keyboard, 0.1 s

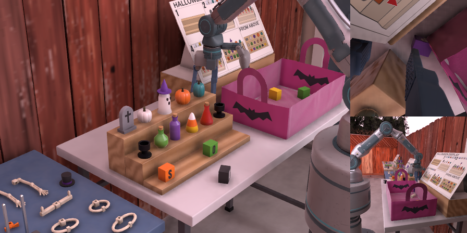R 125 754 1771, 0 100 -1, 99 0 -13, 53. Base. Camera 861, 0 43 90, 100 1 0

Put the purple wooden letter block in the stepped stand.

> d5 f2 s1
